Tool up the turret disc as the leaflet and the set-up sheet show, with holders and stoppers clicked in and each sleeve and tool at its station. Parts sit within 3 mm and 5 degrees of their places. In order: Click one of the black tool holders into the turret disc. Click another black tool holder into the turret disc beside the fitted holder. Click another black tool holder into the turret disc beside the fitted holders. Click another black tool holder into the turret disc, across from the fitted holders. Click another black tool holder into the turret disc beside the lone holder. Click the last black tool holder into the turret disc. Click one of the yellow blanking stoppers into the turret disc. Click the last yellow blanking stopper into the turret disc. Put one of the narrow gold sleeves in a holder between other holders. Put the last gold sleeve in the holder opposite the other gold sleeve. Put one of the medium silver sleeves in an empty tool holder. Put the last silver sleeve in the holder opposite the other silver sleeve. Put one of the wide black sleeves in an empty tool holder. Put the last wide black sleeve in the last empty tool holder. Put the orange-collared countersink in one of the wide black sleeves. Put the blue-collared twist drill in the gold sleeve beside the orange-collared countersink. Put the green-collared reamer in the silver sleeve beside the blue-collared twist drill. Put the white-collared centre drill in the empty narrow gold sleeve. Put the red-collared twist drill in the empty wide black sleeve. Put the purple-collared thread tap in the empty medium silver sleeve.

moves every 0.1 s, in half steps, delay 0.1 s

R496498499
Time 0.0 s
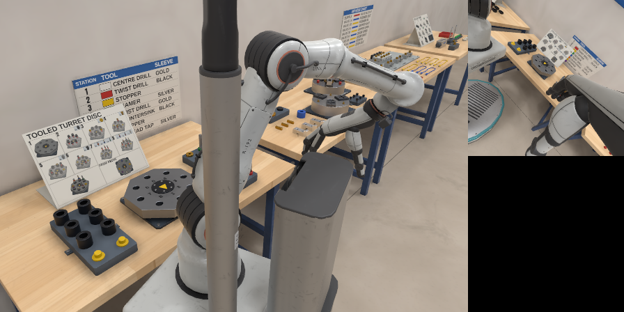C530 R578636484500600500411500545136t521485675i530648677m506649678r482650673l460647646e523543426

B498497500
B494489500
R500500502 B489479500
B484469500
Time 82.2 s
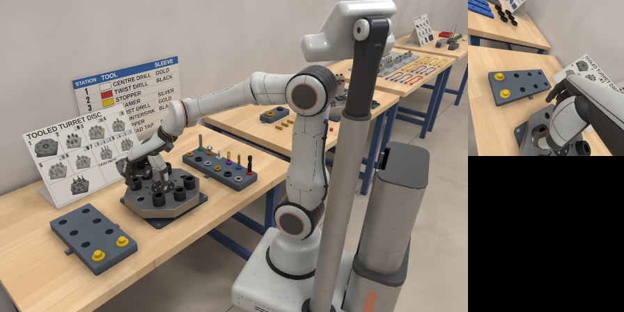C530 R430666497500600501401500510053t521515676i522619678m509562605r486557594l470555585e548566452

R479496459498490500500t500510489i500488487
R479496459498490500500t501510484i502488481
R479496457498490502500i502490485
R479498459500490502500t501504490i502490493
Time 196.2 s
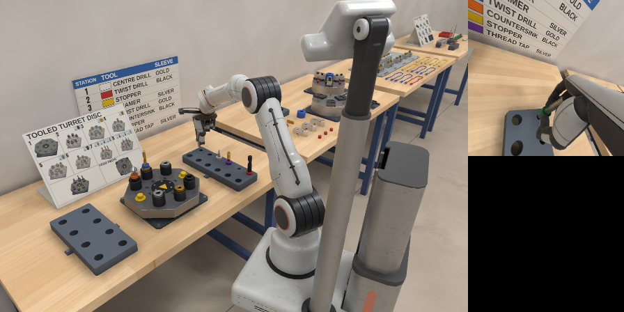C530 R462684617497600499477500597008t525546654i525589655m509563589r486560580l469559572e523586501

R462458416
R456462407
R456464405
R456466407
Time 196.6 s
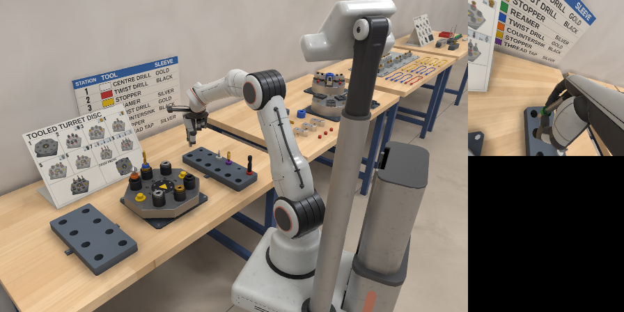C530 R453676598496600500477499597009t524546653i525589655m509564589r486561580l469559572e524578488

R456466407
R456466407
R456468407
R459470410
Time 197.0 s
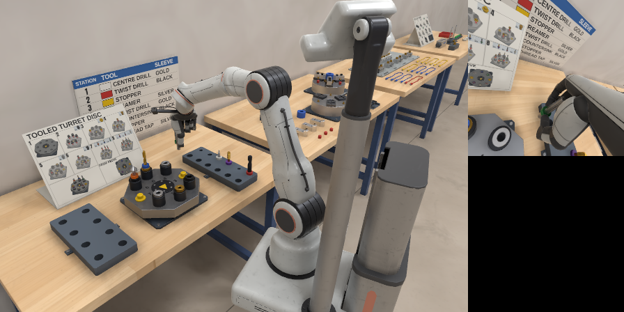C530 R443669578496600500477499597009t524547653i525589655m509564589r486561580l469559572e526573476

R463474418
R467482427498500500500
R476494444
R487508466
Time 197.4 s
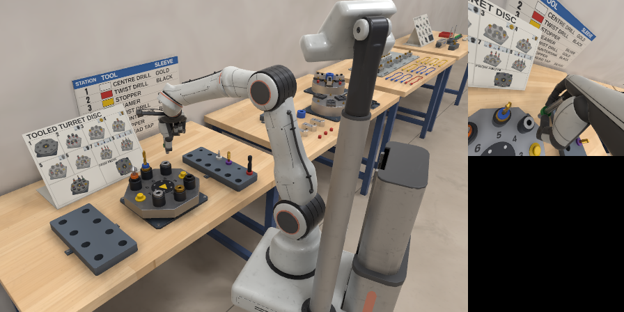C530 R436666562496600500477499597009t524547653i525589655m509564589r486561580l469559572e527571470

R492512483
R499508494
Rt502519491
hold
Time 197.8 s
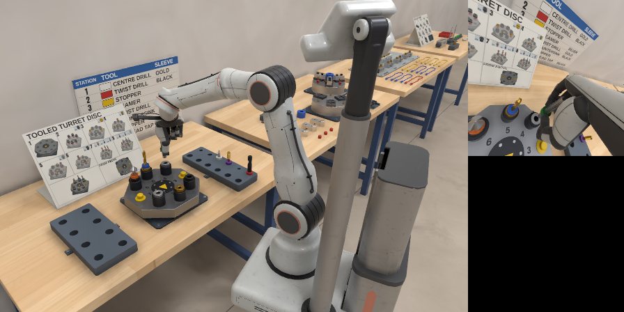C530 R435668560497600499477500597009t524546654i525589655m509564589r486561580l469559572e527571470

hold
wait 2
Rt503519491
R504498499
hold
